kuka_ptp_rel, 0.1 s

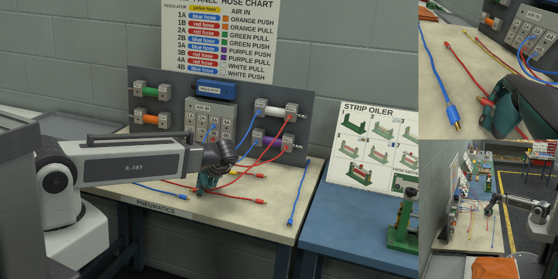R joints 29 83 32 37 -82 -62, 535 -127 -4, -21 21 -95, 83 56 -6, 0, tips 18 36 104, 19 57 101, 6 34 82, -8 30 75, -17 31 66. Torso joints 574. Base. Camera -560 -793 719, 80 46 -38, 51 -86 4

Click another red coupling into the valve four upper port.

SET_middle({middle_x 0.0, middle_y -0.1, middle_z -1.1})
SET_ring({ring_x 0.0, ring_y -0.3, ring_z -1.0})
SET_little({little_x 0.1, little_y 0.1, little_z -1.2})
